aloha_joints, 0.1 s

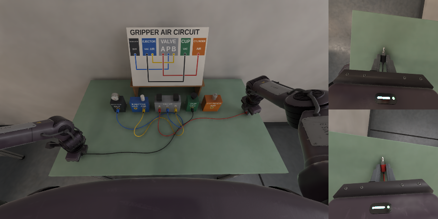R joints 74 35 -123 33 -51 6 -3, 580 -536 16, 8 -33 -94, -97 -24 0, 15. L joints 79 74 -124 106 -58 -32 35, 315 447 16, -1 34 -94, 100 4 0, 15. Torso joints 849. Base. Head 0 56. Camera 128 0 709, 56 0 -83, 0 -100 0
[1.373, 1.283, -2.171, 1.853, -1.013, -0.552, 0.603, 0.14, 1.291, 0.617, -2.149, 0.573, -0.895, 0.099, -0.060, 0.14, 0.849, 0.000, 0.000, 0.000, 0.000, 0.969]

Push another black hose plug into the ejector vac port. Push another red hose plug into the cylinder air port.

[1.376, 1.286, -2.168, 1.859, -1.020, -0.553, 0.605, 0.00, 1.300, 0.625, -2.147, 0.591, -0.901, 0.091, -0.058, 0.00, 0.849, 0.000, 0.000, 0.000, 0.000, 0.969]
